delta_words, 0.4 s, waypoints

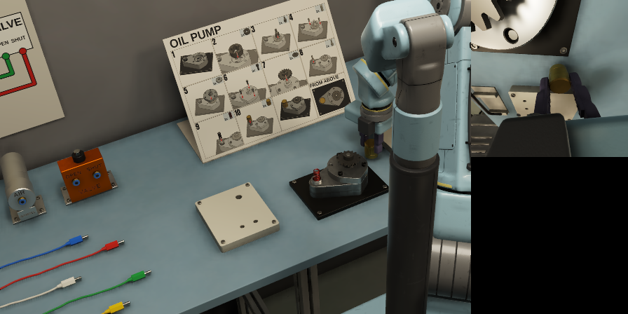R 203 934 1183, 0 100 0, -63 0 77, 29. Camera 972, -7 61 79, 99 12 0

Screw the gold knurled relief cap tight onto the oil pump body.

R left 3 up 91 near 3 ccw 2 close 29
